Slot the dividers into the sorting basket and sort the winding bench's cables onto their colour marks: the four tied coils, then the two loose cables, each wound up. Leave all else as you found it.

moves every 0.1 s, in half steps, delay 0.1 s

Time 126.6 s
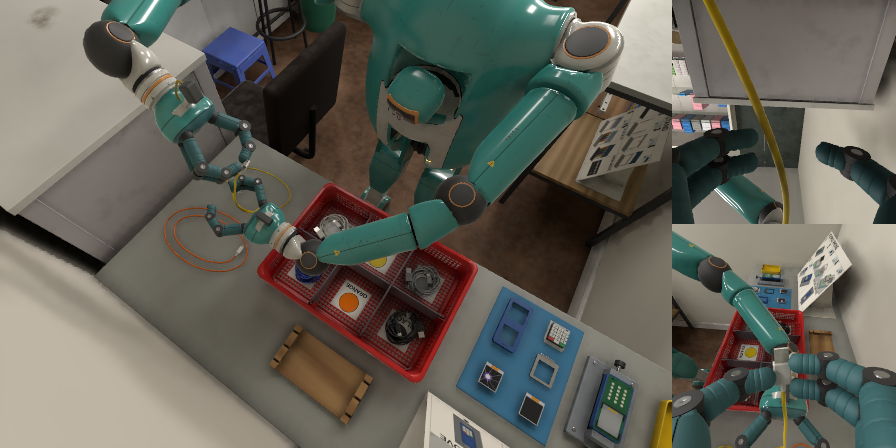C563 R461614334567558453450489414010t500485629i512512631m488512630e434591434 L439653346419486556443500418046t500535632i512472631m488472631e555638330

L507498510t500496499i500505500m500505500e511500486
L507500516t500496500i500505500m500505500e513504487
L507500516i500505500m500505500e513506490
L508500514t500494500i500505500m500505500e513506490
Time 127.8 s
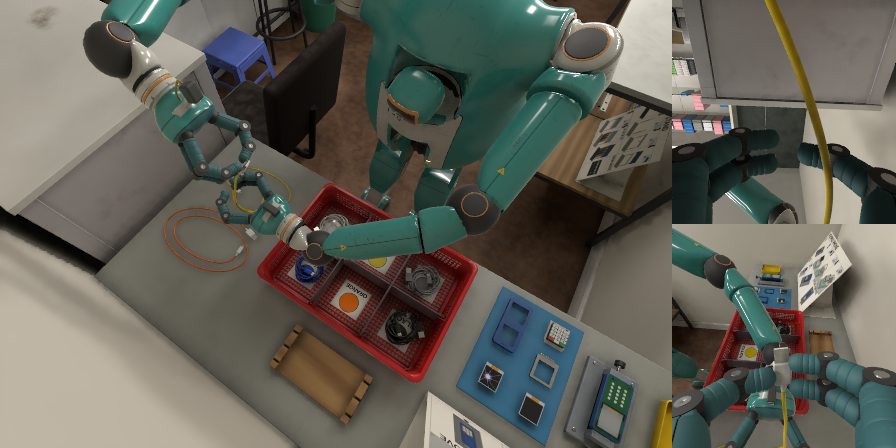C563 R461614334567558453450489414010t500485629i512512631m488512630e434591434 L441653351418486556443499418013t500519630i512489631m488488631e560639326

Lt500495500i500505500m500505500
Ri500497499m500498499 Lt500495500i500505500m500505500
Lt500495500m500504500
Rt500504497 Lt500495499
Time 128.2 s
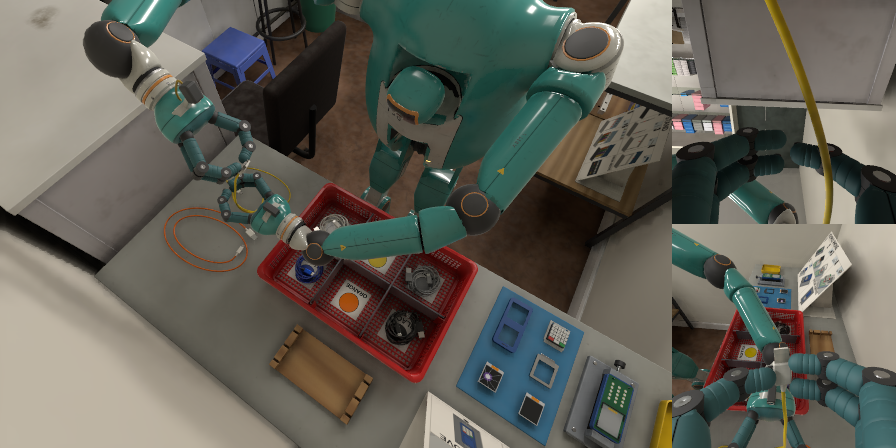C563 R461614334567558453450489414010t500485629i512512631m488512630e434591434 L441653351418486556443499418002t500513630i512494631m488494631e560639326

R500502500 Lt500495499
R500504503499498499500m500497499e496514501 Lt500495500
R506512511499496496500t500504498i500496498e494526506 L500502500t500499499i500502499m500502499
R513524521501494493500e493536510 Lt500493495i500507496m500507496
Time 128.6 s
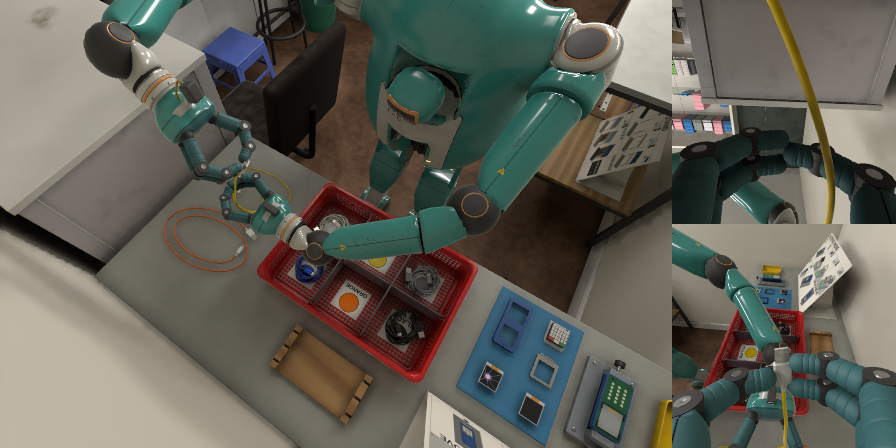C563 R461615334568557454450489414010t500485629i512512631m488512631e434592434 L441654351418486556443500418000t500508630i512496631m488496631e560639326

R524536541506488489500e491540517 Lt500487489i500512492m500512492
R534560562516480485500 Lt500482486i500515489m500515489
R545574588528472480500e491550523 Lt500485488i500512491m500512491
R551582608538466482500e494550523 Lt500490493i500508494m500508494
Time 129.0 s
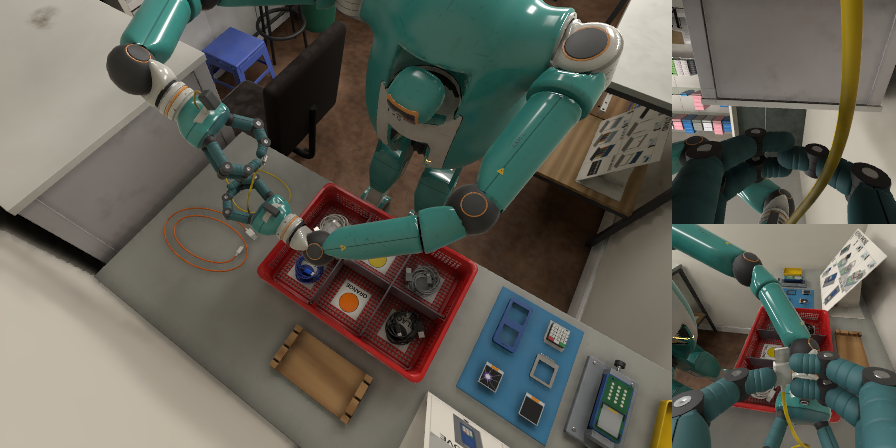C563 R467625345578553466460500408010t500485629i512512631m488512631e432600438 L441654351418486556443500418000t500503626i512500628m488500628e560639326

R545600619551462492500e497536511 Lt500493496i500506497m500506497
R535606620558460504500e500520497 Lt500487491i500513492m500513492
R512590600556466523500
R490568578548470540500 Li500514491
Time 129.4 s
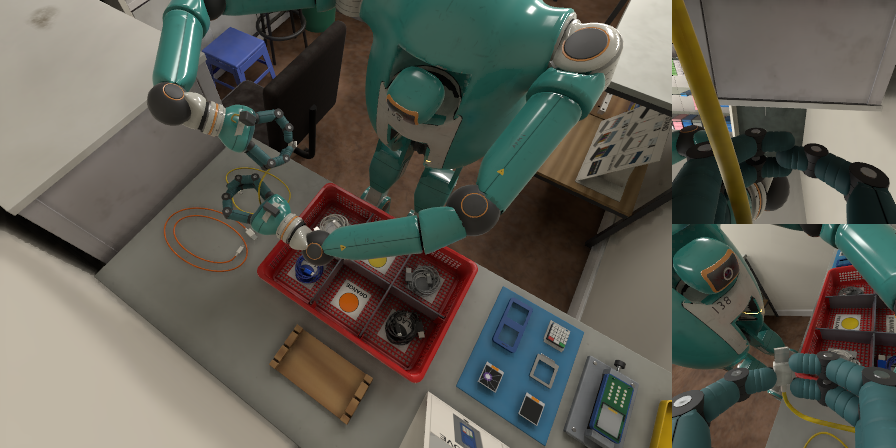C563 R476646371583556508484536408010t500485629i512512631m488512631e431608441 L441654351418486556443499418000t500502626i512501628m488501628e560639325

R467552564541474552500e506468472 Lt500487490m500513492
R449548556537476560500e507464470 L500500500
R428538546534476562500e507470467 Li500513491m500513491
R412530534529476561500e509476463 Lt500486490m500513491
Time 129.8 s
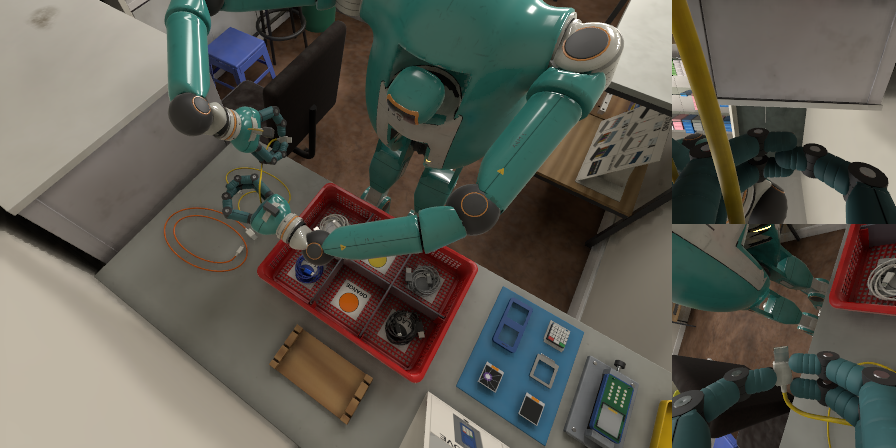C563 R467657385552575540482556419010t500485629i512512631m488512631e432603436 L441653351418486556444499417000t500502626i512502628m488502628e560639326

R400518518522478562500e510470465
R392506505514480565500e511468469
R388492490505482565500
R387478471496480564500
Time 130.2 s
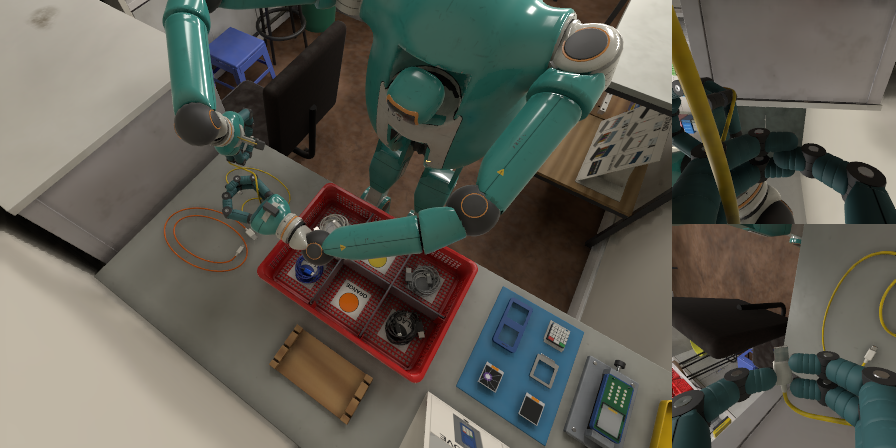C563 R441660388501582557466554423010t500485629i512512631m488512631e434596428 L441653351418486556444499417000t500501625i512503628m488503628e560639326

R391472450481480561500
R397474433470482555500
R408474413460482548500e507480490
R423478399453480541500t500503499i500498500m500495498e506486492
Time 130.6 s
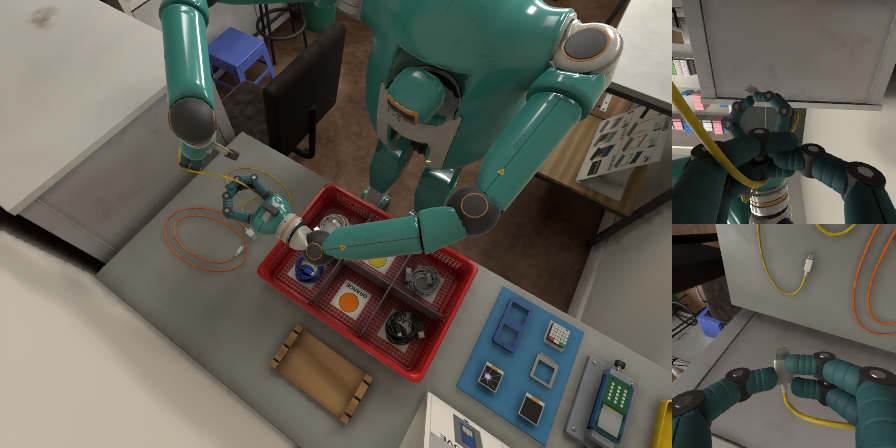C563 R420655377464583542460527413007t500486628i512509629m488513632e436592426 L441653351418486556443499418000t500500625i512503628m488503628e560639326

R442488385445480532500e501496496
R459500377438480522500e499510499
R476502371433480510500e496518504
R492500370432478500500e494524508
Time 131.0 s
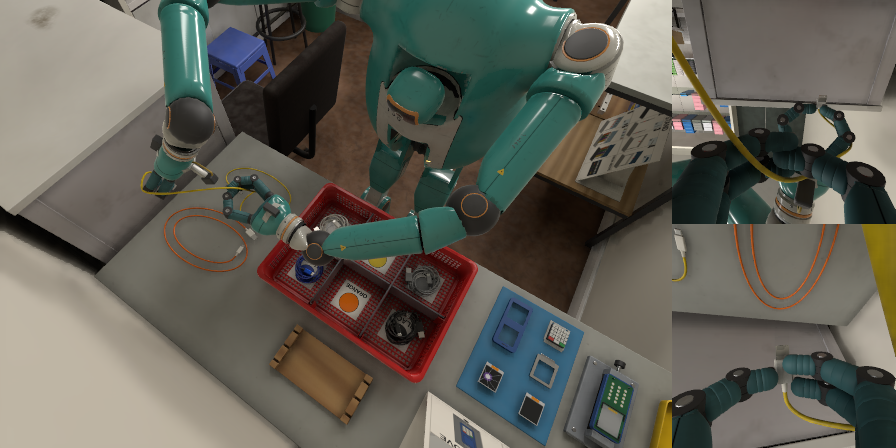C563 R408653351443582502471482406006t500487629i512507629m488513632e436591424 L441654351418486556443499418000t500500625i512503628m488503628e560639326

R510502374431476490500e491530508
R526496378431476479500
R540486395435476469500
R551478413441474460500
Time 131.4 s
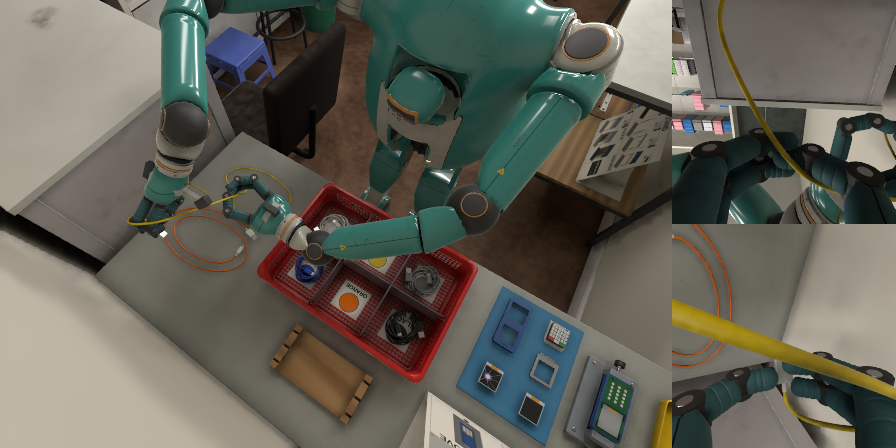C563 R412652322458576450480439424006t500487629i512507629m488513632e435599425 L441654351418486556443499418000t500500625i512503628m488503628e560639326

R561470437448474453500t500504499i500499500m500494497
R567464456456474448500
R572456476466472443500
R575448493476472439500
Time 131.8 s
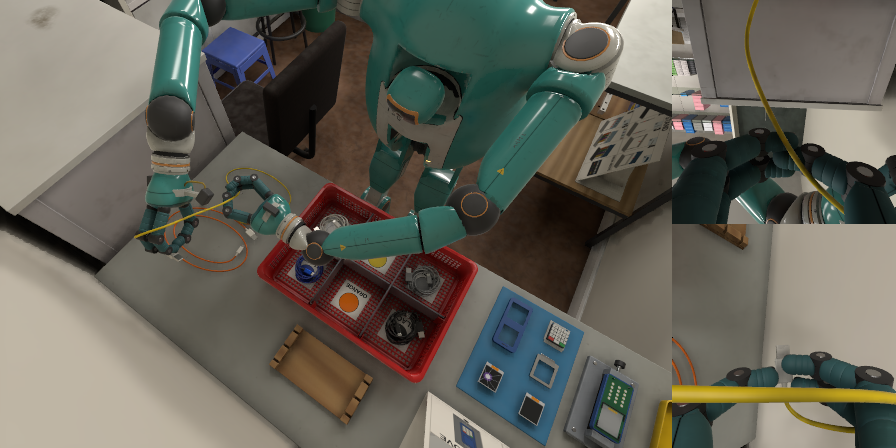C563 R424646311490566426470427439005t500487630i512506629m488513632e433603429 L441653351418486556443499418000t500500625i512503628m488503628e560639326

R575446516486472438500
R579446534493470436500
R582450554503468438500t500503498i500499500m500495498
R583456567513468442500t500502499e496514521
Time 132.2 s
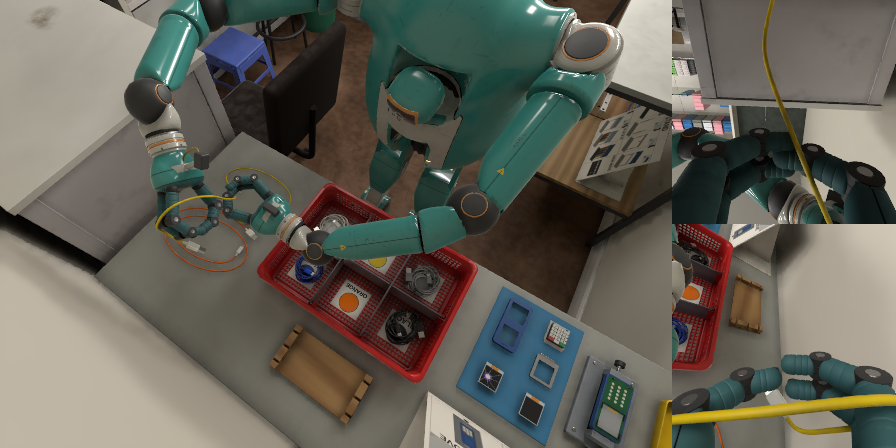C563 R442635316533555423452440436000t500490628i512506629m488508629e432609434 L441653351418486556443499418000t500500625i512503628m488503628e560639326

R576464574520468449500m500498500e497502520
R566472575524470456500t500502500i500499500
R552482564523476466500i500499500m500498500
R538490550518482476500i500498500
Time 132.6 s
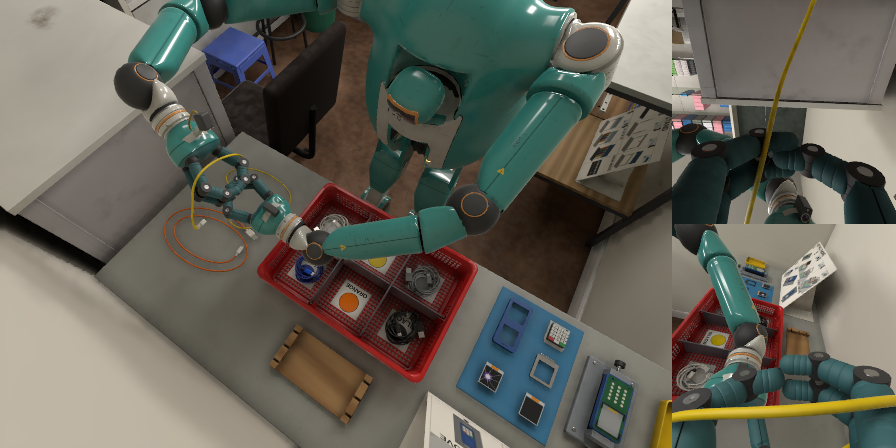C563 R459629333567549444452471417000t500492627i512505629m488505629e431611439 L441653351418486556443499418000t500500625i512503628m488503628e560639326

R521492527510490487500t500501500
Rt500501500m500499500
R501498501t500502500m500499500
Ri500499500
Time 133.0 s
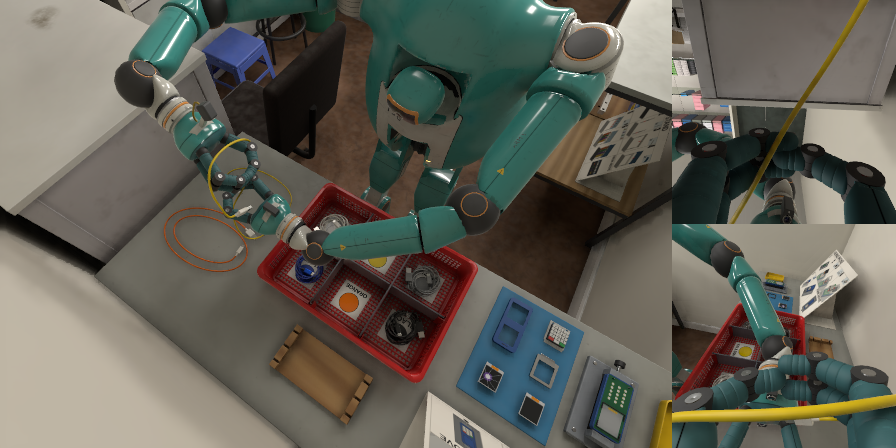C563 R461628337572547449455477414000t500493628i512504630m488504629e431611439 L441654351418486556443499418000t500500625i512503628m488503628e560639326

Rm500498500
Ri500498499
hold
Rt500502499
